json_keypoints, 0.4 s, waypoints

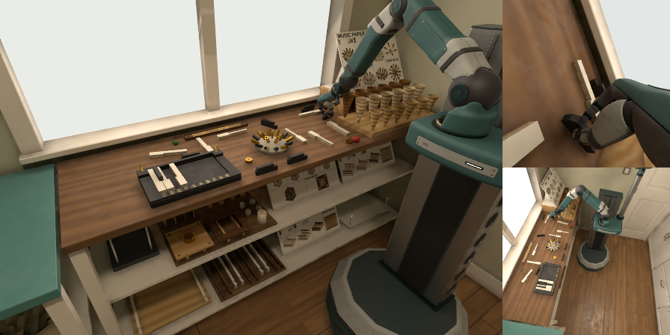R -42 -621 27, -33 -9 -94, 27 -96 0, 2, tips 15 34 125, 16 58 126, 6 43 74. Base. Camera 948 367 574, -42 -73 -54, -87 50 0
{"arm": {"points": [-1.6, -609.6, 139.7, -44.7, -610.2, 27.1, -38.7, -631.4, 27.1], "thumb": [15.0, 33.7, 124.6], "index": [15.8, 57.9, 125.6], "middle": [6.3, 43.4, 74.1]}, "base": [0.0, 0.0, 0.000]}

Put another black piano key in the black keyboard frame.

{"arm": {"points": [-0.6, -609.8, 158.3, -43.6, -611.1, 45.8, -38.0, -630.7, 45.7], "thumb": [16.1, 45.0, 121.5], "index": [17.7, 47.3, 122.0], "middle": [6.4, 43.6, 69.2]}}
